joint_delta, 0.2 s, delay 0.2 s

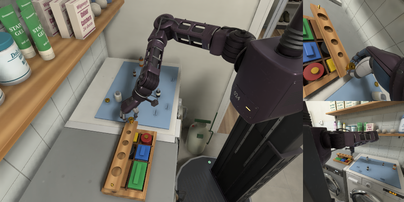R joints 90 58 -116 120 38 -54 79, 475 -189 967, -2 0 -100, 100 8 -2, 18, tips 12 23 105, 18 55 106, 4 54 105, -8 33 55, -18 33 51. Torso joints 756. Base. Camera 520 323 1603, -18 -67 -72, -96 27 -1

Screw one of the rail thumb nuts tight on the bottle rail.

R498505500505496500501485t502513497i499490497m500497499l500500500 B500500500
